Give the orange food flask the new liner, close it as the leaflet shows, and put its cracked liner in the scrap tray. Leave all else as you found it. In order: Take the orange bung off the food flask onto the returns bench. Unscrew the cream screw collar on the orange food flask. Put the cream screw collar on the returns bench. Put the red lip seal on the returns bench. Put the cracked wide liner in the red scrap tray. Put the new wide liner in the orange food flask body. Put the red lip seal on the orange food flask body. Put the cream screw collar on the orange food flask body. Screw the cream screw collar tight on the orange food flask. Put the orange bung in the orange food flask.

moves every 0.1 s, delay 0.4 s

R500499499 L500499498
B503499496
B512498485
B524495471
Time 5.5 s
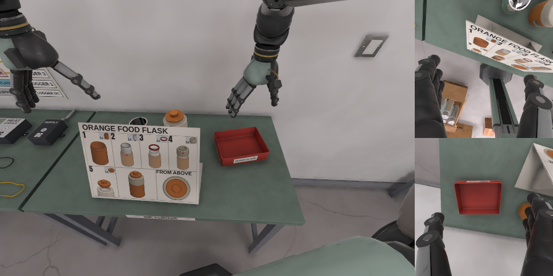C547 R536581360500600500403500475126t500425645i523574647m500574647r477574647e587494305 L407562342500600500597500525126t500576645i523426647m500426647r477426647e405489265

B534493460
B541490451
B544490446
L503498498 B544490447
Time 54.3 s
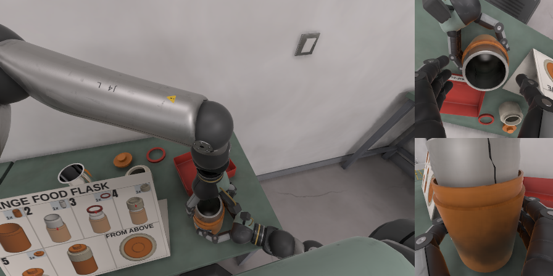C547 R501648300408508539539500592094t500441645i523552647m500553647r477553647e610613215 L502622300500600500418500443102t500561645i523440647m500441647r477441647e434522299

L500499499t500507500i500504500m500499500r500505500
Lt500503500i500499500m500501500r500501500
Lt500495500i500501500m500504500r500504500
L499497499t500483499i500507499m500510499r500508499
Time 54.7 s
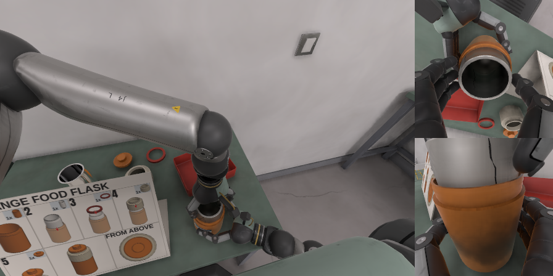C547 R501648300408508539539500592094t500441645i523552647m500553647r477553647e610613215 L501626300500600500418500443082t500552645i523452647m500453647r477454647e434525300

L499488499t500479499i500511499m500512499r500510499
L500476499m500512499r500509499e497483494
L500463500t500481499i500509500m500515499r500511499e495475490
L500453501e495464484
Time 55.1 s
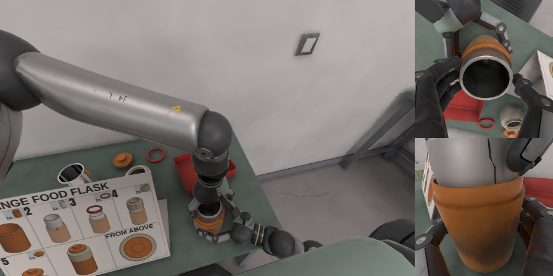C547 R501648300408508539539500592094t500441645i523552647m500553647r477553647e609613215 L502626300500600500418500443081t500553645i523456647m500454647r477459647e434525300

L499450500i500508499r500511499e495459479
L499449499e495464479
L499454499e495473482
L499462499e497476482
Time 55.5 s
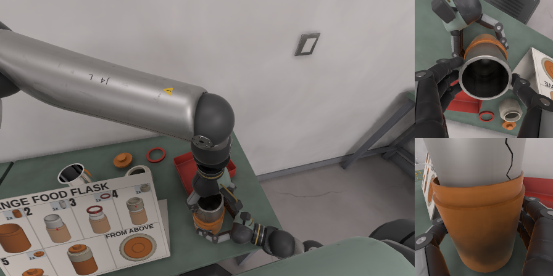C547 R501648300408508539539500592094t500441645i523552647m500553647r477553647e610613215 L502614300500600500418500443078t500550645i523461647m500455647r477461646e433518298

L499478498e500483488
Le500493495
hold
hold
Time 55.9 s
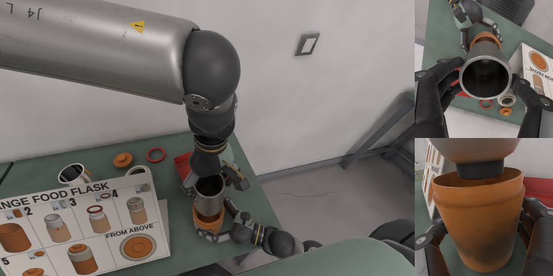C547 R501648300408508539539500592094t500441645i523552647m500553647r477553647e610613215 L502594301500600500418500443078t500550645i523461646m500455647r477461646e431503289

hold
hold
hold
hold
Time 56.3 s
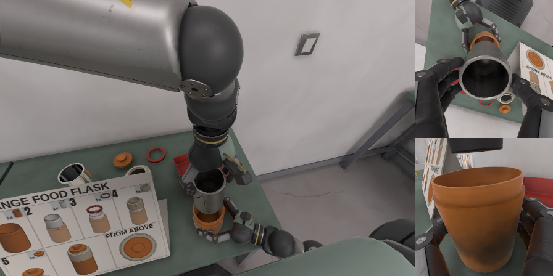C547 R501648300408508539539500592094t500441645i523552647m500553647r477553647e609613215 L501590301500600500418500443078t500550645i523461646m500455647r477461646e431499286

L499499499
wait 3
L497496512
L494494528
L491496543
L490501552e508503504
L490507556e513506506
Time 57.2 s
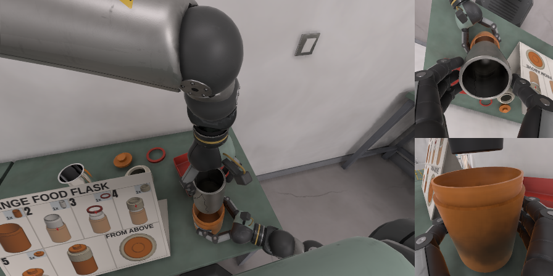C547 R501648300408508539539500592094t500441645i523552647m500553647r477553647e610613215 L501590301500600500418500443078t500550645i523461646m500455647r477461647e431499286

L490513556e517512510
L489520552e517518513
L488526547e516521514
L491529534e512521513
